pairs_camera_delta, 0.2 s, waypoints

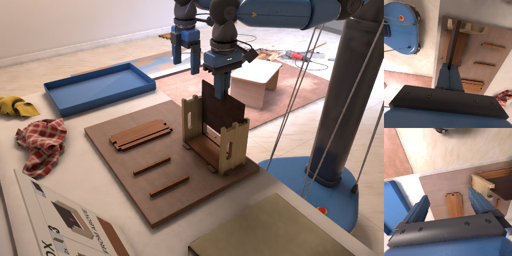R -20 -208 1009, 1 83 56, 58 46 -68, 94. L 83 -98 855, 2 83 55, -82 32 -46, 5. Base. Camera 617, -1 -83 -56

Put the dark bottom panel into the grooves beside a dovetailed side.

R: position x=+0 y=+0 z=+0 | L: position x=+1 y=+5 z=+3 rotation rx=+0.1 ry=+0.1 rz=-0.1 grip=-5
